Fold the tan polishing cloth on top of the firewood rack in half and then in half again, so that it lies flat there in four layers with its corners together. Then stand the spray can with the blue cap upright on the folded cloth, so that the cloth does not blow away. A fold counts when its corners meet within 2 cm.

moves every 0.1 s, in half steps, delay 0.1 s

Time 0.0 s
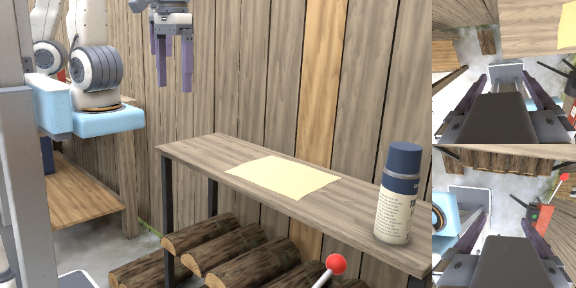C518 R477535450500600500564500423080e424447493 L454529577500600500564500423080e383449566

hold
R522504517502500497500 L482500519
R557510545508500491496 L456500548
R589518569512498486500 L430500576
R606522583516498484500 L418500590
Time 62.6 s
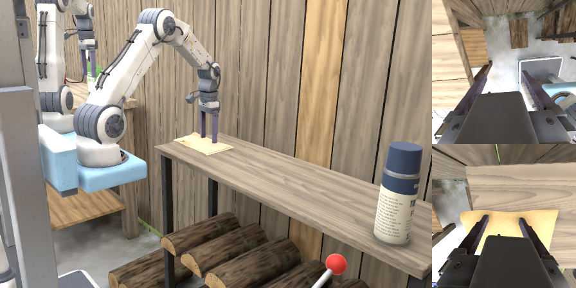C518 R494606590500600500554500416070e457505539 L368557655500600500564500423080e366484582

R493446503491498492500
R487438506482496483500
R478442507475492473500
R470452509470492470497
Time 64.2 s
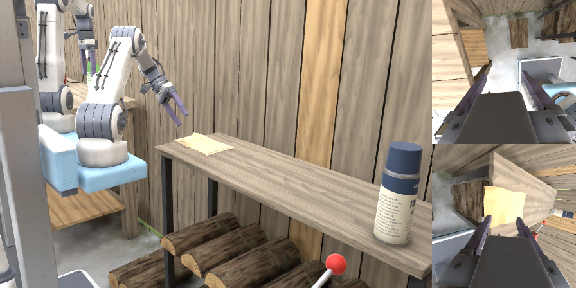C518 R469590599557567453543427447056e429519561 L368557655500600500564500423080e366484582

R464550510473492472500
R471562507477494477500
R482552505486496486500
R491530503
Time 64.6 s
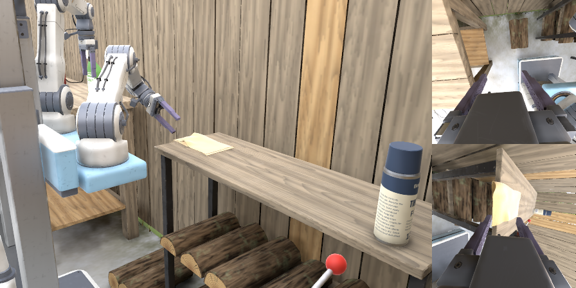C518 R463597601569549446532413462056e421534569 L368557655500600500564500423080e366484582

hold
hold
hold
R511508491
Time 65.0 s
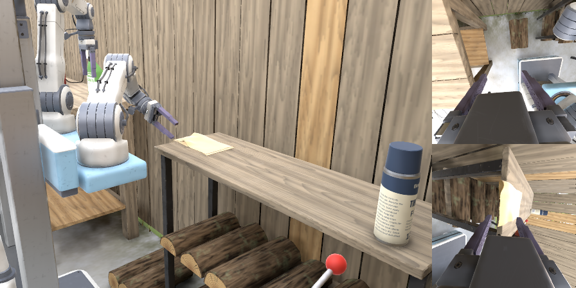C518 R461601601571545445529411465056e420539571 L368557655500600500564500423080e366484582

R524514482
R534520475
R535522473
R536522471
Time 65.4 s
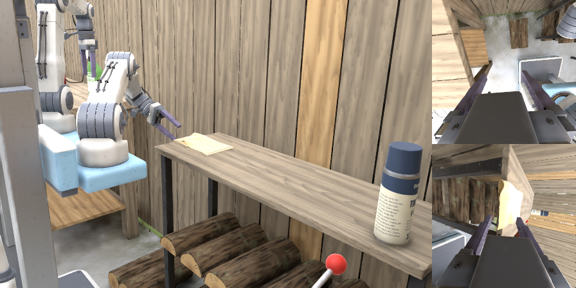C518 R465603598571545445529411465056e422537570 L368557655500600500564500423080e366484582

R534522475
R525514481
hold
hold
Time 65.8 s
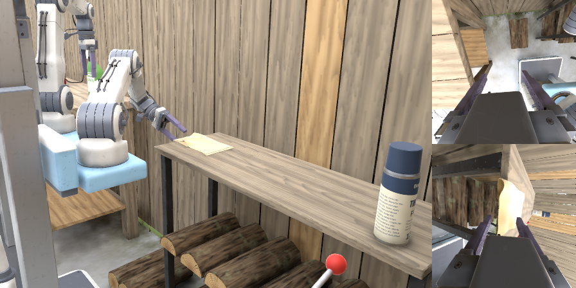C518 R470606594571545445529411465056e425535569 L368557655500600500564500423080e366484582

R500500500500500500484
hold
hold
hold
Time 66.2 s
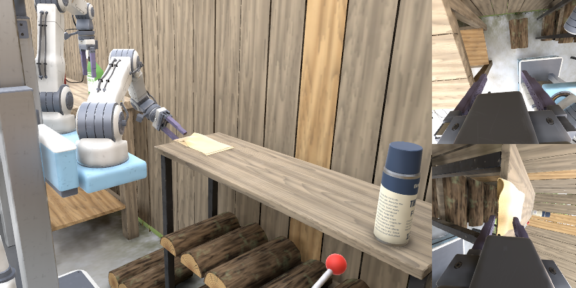C518 R470606594571545445529411465040e425535569 L368557655500600500564500423080e366484582

R500500500500500500460
hold
hold
hold
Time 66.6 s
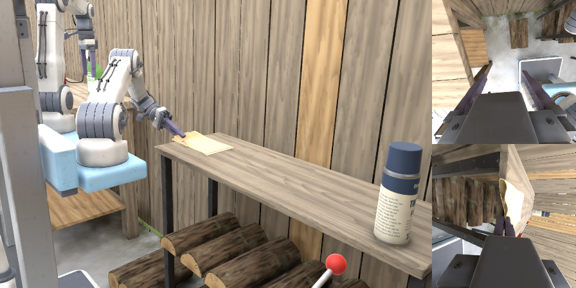C518 R470605594571544445528411465003e425535569 L368557655500600500564500423080e366484582

hold
hold
R502482497512500511500
R506458492523500520500
R511440488533500529500
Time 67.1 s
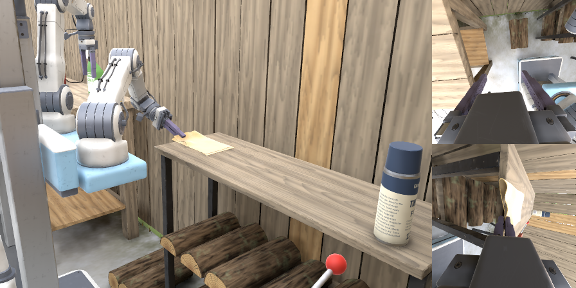C518 R471603594569549447532414461003e426530567 L368557655500600500564500423080e366484582

R511440483535500531500
R516448479535500531500
R516454477536500529500
R519460475536500529500
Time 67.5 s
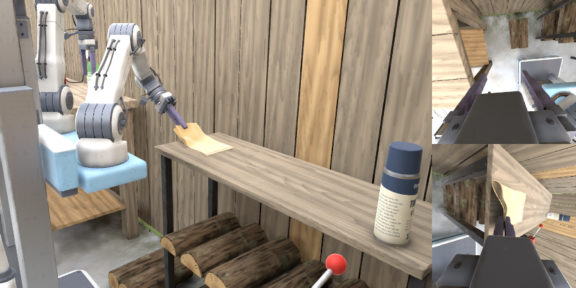C518 R473595591561567458544427447003e429515558 L368557655500600500564500423080e366484582

R521466473536500529500
R521472473536500529500
R521476473535500531500
R521478473535500531500
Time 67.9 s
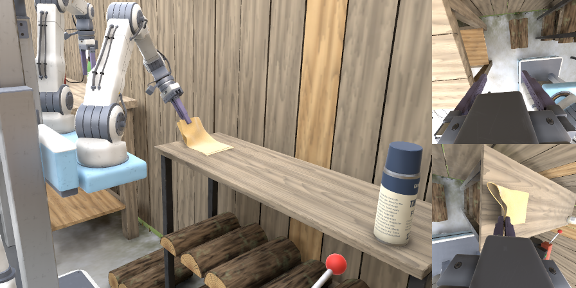C518 R476590587548584474554448434003e433500543 L368557655500600500564500423080e366484582

R522480471535500531500
R522482471533500529500
R522486471533500529500
R522488471536500529500
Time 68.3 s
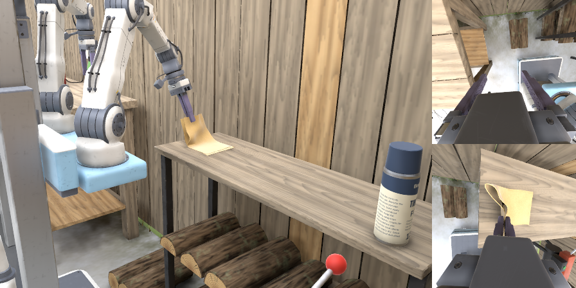C518 R480586582533594491561472426003e437492529 L368557655500600500564500423080e366484582

R522490471534498528500
R516492479525500519500
hold
hold
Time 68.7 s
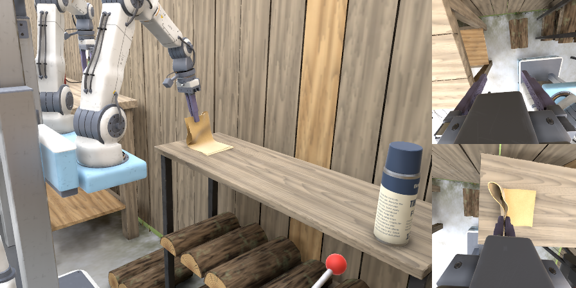C518 R483585578519598508564494424003e439487517 L368557655500600500564500423080e366484582

hold
hold
hold
hold
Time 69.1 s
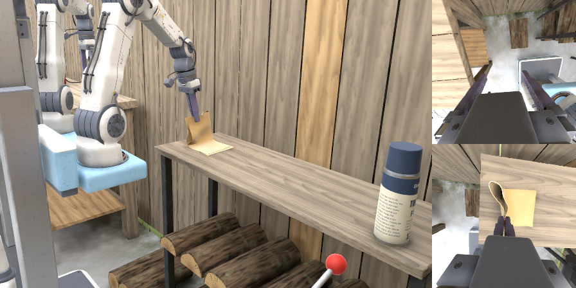C518 R483585578518598509564495423003e439487517 L368557655500600500564500423080e366484582

hold
hold
R508502488511498509500
R514502478523498520500
R522504471532498528500
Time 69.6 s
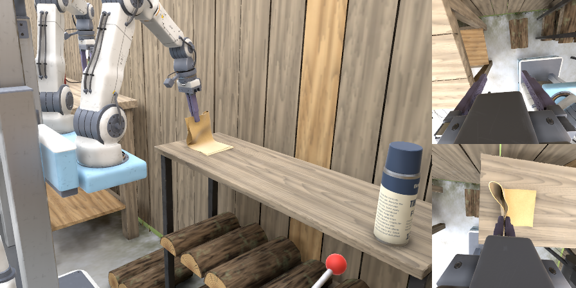C518 R483585577516598511565498424003e439487515 L368557655500600500564500423080e366484582

R524502471534500528500
R523504472534500528500
R524506471534500528500
R523508472534498528500
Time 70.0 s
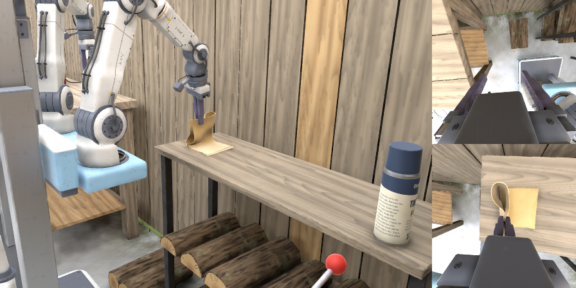C518 R487586573502596527563520425003e442486510 L368557655500600500564500423080e366484582

R522510474534498528500
R521514476533498529500
R519518475535500531500
R521522476535500531500
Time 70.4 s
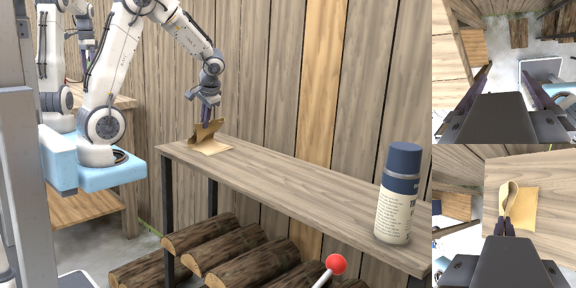C518 R490587568487588545559544432003e449487508 L368557655500600500564500423080e366484582

R521526476536500529500
R520528477534498528500
R517530478533498527500
R513522484524500518500
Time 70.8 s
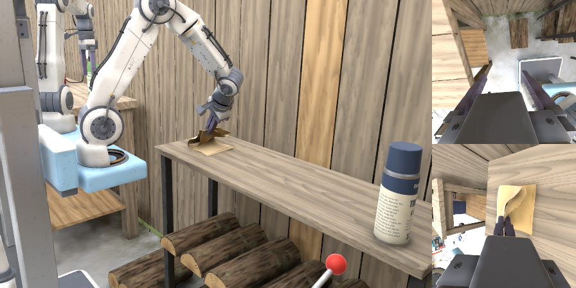C518 R494592564473574561549565443003e462493507 L368557655500600500564500423080e366484582

R507512490514500512500
hold
hold
hold
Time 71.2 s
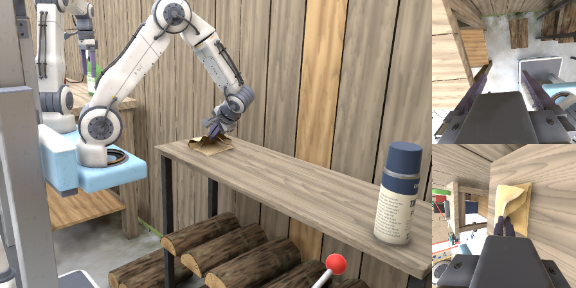C518 R495594562466565569543575451003e471498505 L368557655500600500564500423080e366484582

R505508496507500504500
R510518492512500511500
R515526488517500514500
R515530488518498517500
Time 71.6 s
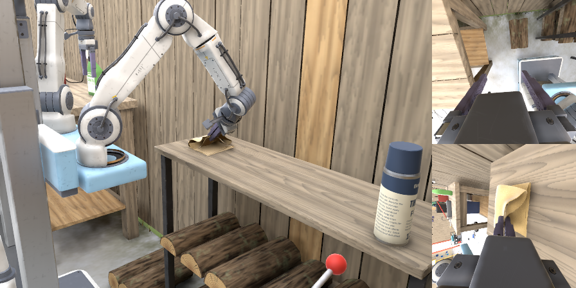C518 R496596561464561571541578453003e476501505 L368557655500600500564500423080e366484582

R512530489517498514500
R510530492516498513500
R506522494511500509500
hold
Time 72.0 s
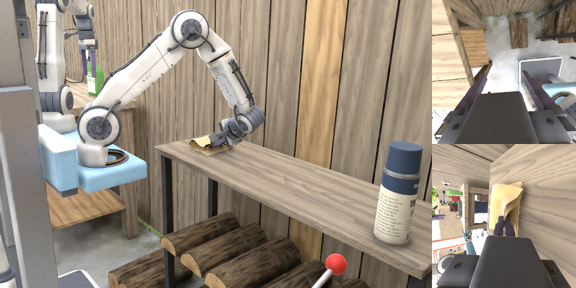C518 R498600560459552575535585461003e483507504 L368557655500600500564500423080e366484582

hold
hold
hold
R500498500500500500510
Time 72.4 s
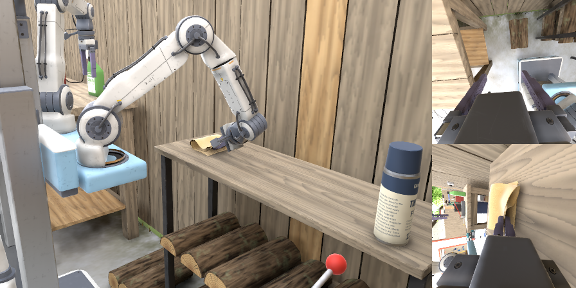C518 R499602559458549577533587463003e485510503 L368557655500600500564500423080e366484582

R500494500
hold
R501496498
R505498489
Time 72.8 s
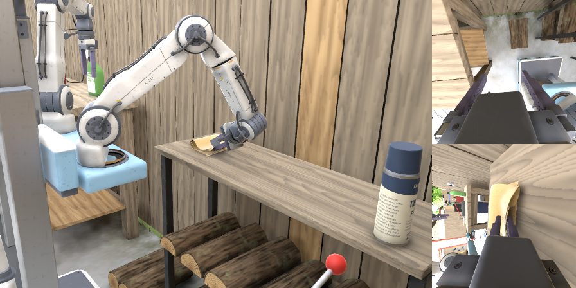C518 R499601559458549577533587463013e485509503 L368557655500600500564500423080e366484582

R510496478
R520494463
R528492451
R533484440
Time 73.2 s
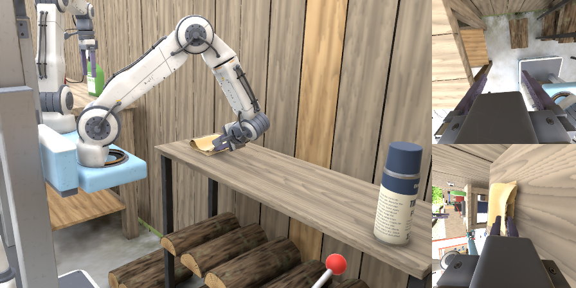C518 R501601555458549577533587463013e485509501 L368557655500600500564500423080e366484582

R533476436
R525478452
R515488474
hold
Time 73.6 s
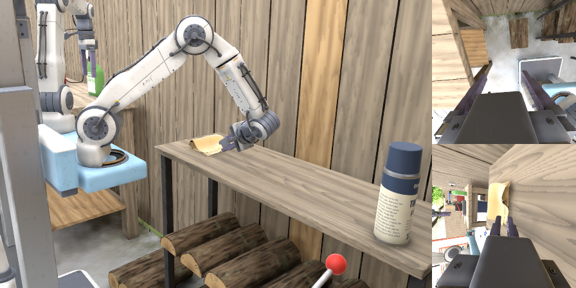C518 R506597546458549577533587463013e486509495 L368557655500600500564500423080e366484582

R501500498
hold
hold
R500496500492490490500
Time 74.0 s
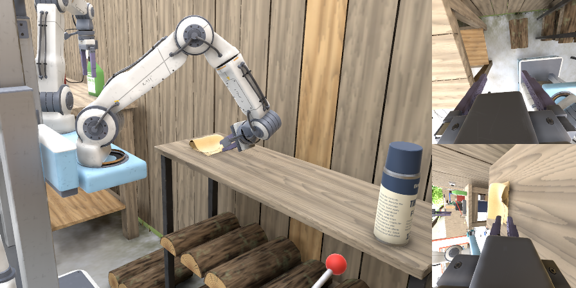C518 R506597546458549577533587463013e486509495 L368557655500600500564500423080e366484582

R499492502483482479505
R498488503477474470500
R498488503475472466504
R497490505475470466500
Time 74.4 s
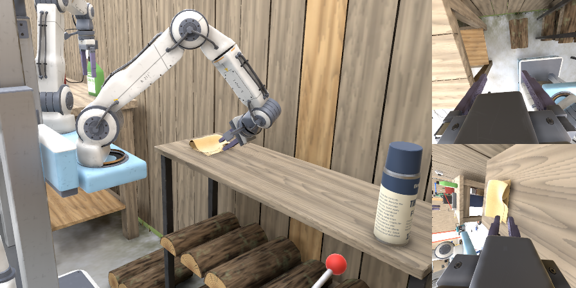C518 R506596546457562566549577459022e481504499 L368557655500600500564500423080e366484582

R494492506475470466503
R493494507475470466500
R492494509475472466504
R491496511475472466500
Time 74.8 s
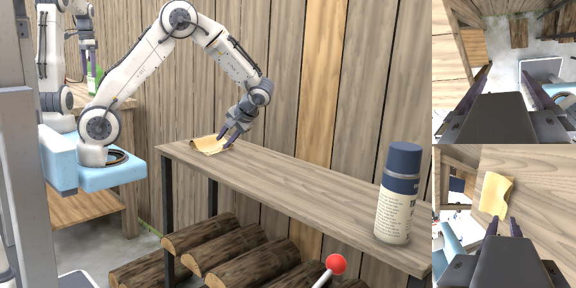C518 R505595547461577550567561459029e475500502 L368557655500600500564500423080e366484582

R488496511473472468504
R488498511473470468500
R487498513475470466500
R486500514475470466500
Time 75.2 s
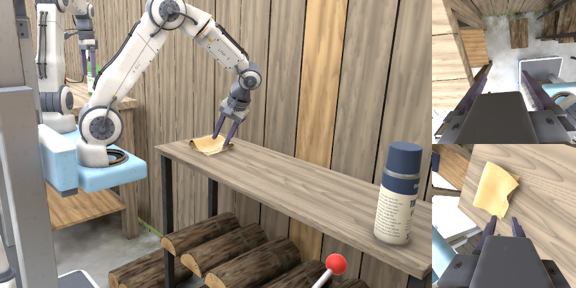C518 R503594549471591530585539465033e465494508 L368557655500600500564500423080e366484582

R484502516475472466500
R483504518475472466500
R482504519475472466500
R479506520475472466500
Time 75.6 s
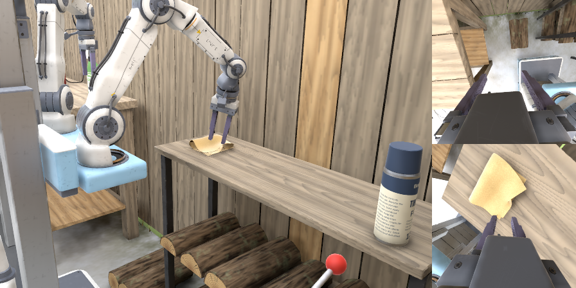C518 R500595552486598512596516476033e457491512 L368557655500600500564500423080e366484582

R479504520475472469500
R486504514483480479500
hold
hold
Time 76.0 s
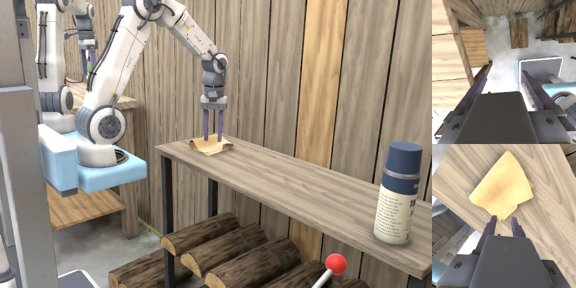C518 R497596554500600500599500487033e452490515 L368557655500600500564500423080e366484582

hold
hold
R502512501501508503507
R503522502501518506513
R506532502502524508500
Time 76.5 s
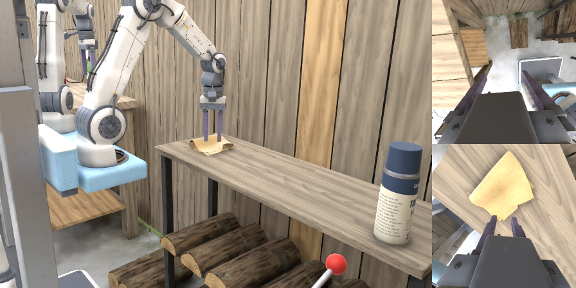C518 R497596555499600500599501485045e453491516 L368557655500600500564500423080e366484582

R506534502502524511500
R504530501502518508500
R502526501
R500522500
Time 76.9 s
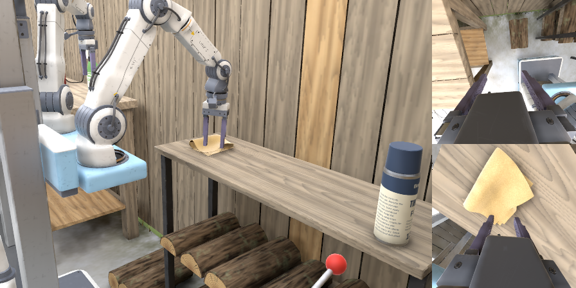C518 R498601555494600501596506474046e457493518 L368557655500600500564500423080e366484582

R500520500
R500520500
R500518500
R500514500
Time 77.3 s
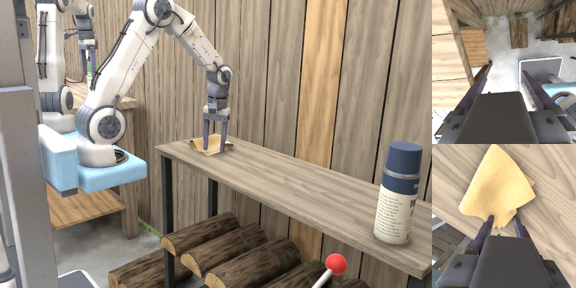C518 R498605555494600502596506472046e458494519 L368557655500600500564500423080e366484582

hold
hold
hold
R501506498
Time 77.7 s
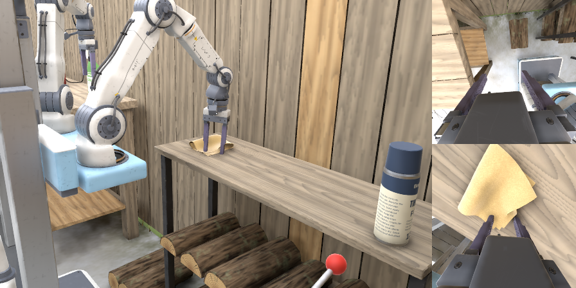C518 R498606555493600502596507472046e459494519 L368557655500600500564500423080e366484582

R503506499500500500497
R504506498
R507506497500500500494
R507504497499500502500
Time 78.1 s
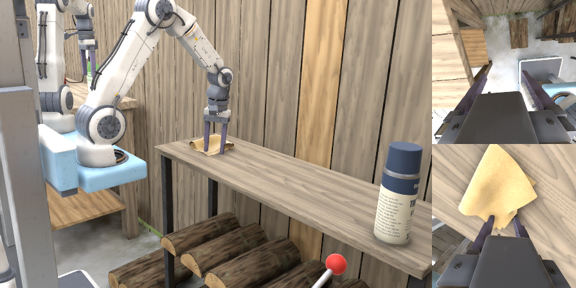C518 R499606555493600502596508472037e459495519 L368557655500600500564500423080e366484582

R507506497499500502497
R507506497
R507506497502500501500
R504506498500500500496
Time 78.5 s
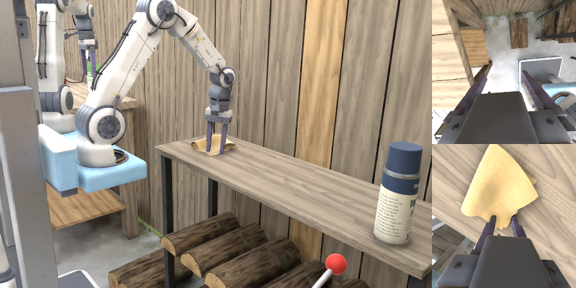C518 R499606555492600502596509472035e460495519 L368557655500600500564500423080e366484582

hold
hold
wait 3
R501482498
R504460498502500501500
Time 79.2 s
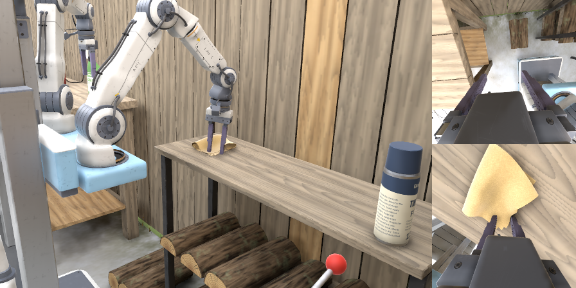C518 R500606555491600503596509472031e460495519 L368557655500600500564500423080e366484582

R508452496508508510500
R513460492518516519500
R520476492524522528500
R524484492528524531500
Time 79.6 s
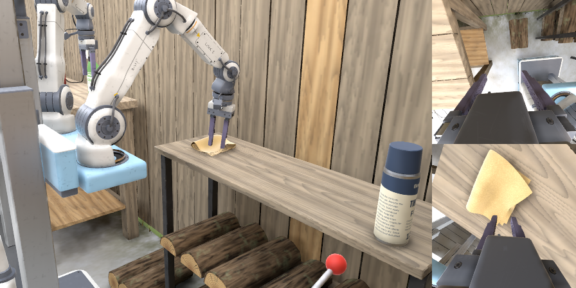C518 R501600554487599507594514469031e460494516 L368557655500600500564500423080e366484582

R528486497528526531500
R530488498528526531497
R532490499529526532500
R535494502529526532500
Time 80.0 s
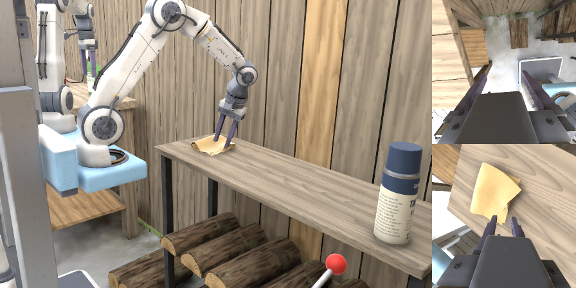C518 R506597553471592527583538460031e470498511 L368557655500600500564500423080e366484582

R535494504530526530500
R535496504528526531497
R534498506528526531500
R534502506529526532500
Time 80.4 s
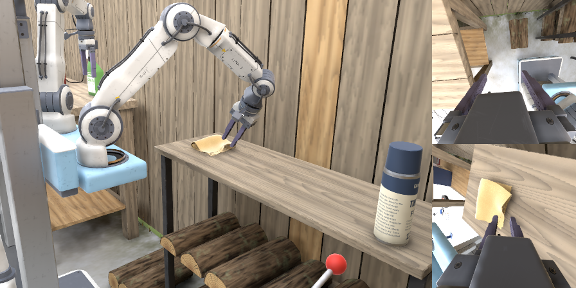C518 R511596553462581544570556457026e477503508 L368557655500600500564500423080e366484582

R532504507530526530500
R530506506530526530500
R526510505528526531500
R521512504528526531497
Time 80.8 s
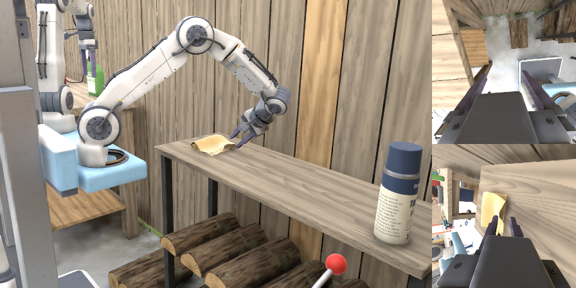C518 R516596554457565562552575459026e486511504 L368557655500600500564500423080e366484582

R515514503528526531500
R511514502527524528500
R506512502520518521500
hold
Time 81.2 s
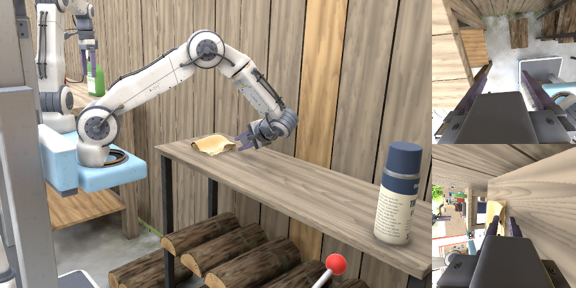C518 R519599555458544579530589466023e494520499 L368557655500600500564500423080e366484582

hold
hold
hold
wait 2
R479502503
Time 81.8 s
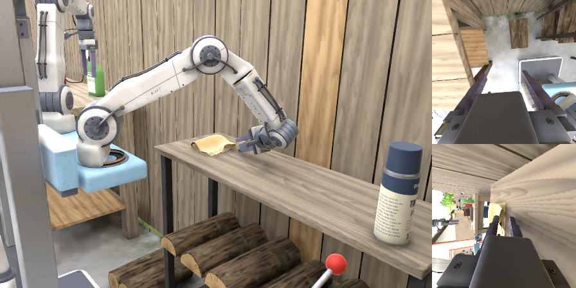C518 R519600555459540582526591468023e495521499 L368557655500600500564500423080e366484582

R457504507
R438506509
R437506511
R455504506
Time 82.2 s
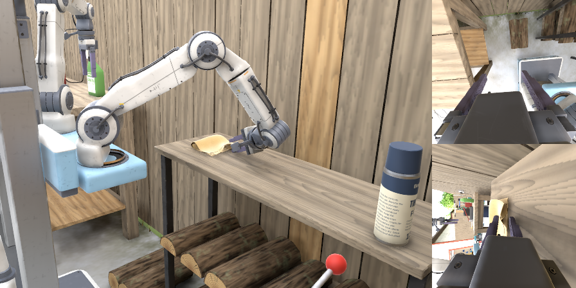C518 R513600556459541582527591468023e493519499 L368557655500600500564500423080e366484582

R475502505
R488500507
R491500513
R489500519
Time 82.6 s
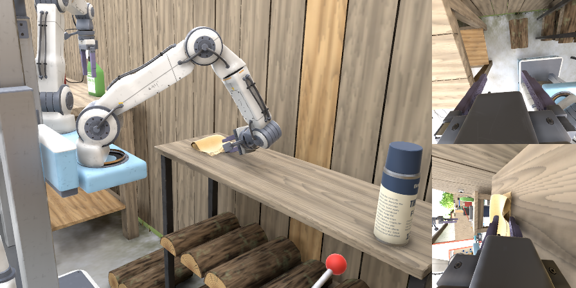C518 R508601557459541582527591468023e491516500 L368557655500600500564500423080e366484582

R490500522
R490500522
R489500519
R488498521
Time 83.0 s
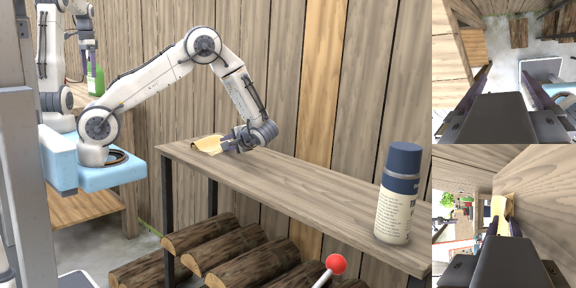C518 R506601561459541581527591468023e490515503 L368557655500600500564500423080e366484582

R489498519
R493498514
hold
hold
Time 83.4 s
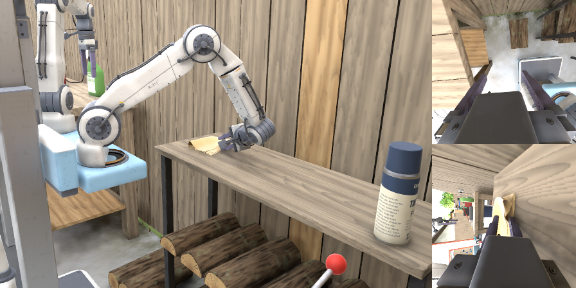C518 R505601564459541581527591468023e489515504 L368557655500600500564500423080e366484582

hold
R507500486
R519500475502496501500
R542496480499484502500
R560490497498470503500
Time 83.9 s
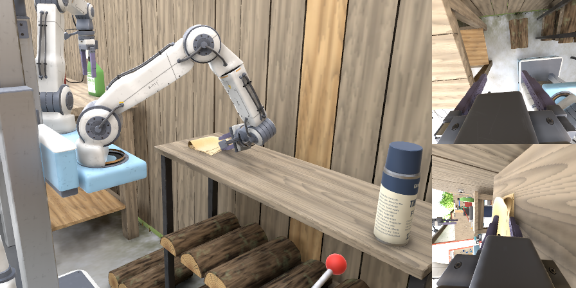C518 R506601562458540581527591468023e490515503 L368557655500600500564500423080e366484582

R550492507496472502500
R529494507498482503500
hold
hold
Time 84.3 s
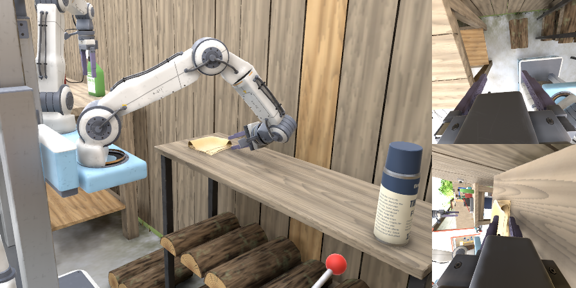C518 R514599562446541574529591471023e495524505 L368557655500600500564500423080e366484582

R502500501
hold
hold
R500496500503492488500
R500490500509482475500
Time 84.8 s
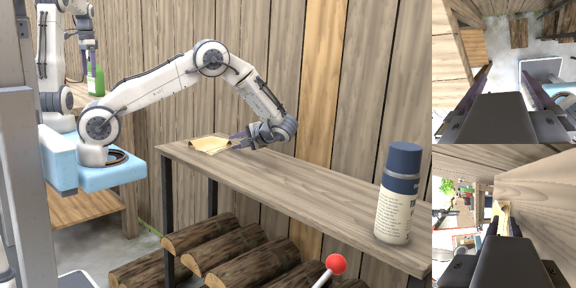C518 R514599562446540574529591471023e495524505 L368557655500600500564500423080e366484582

R499486502512474465500
R499486502513472463503
R499488502513472463500
R499488502513472463500
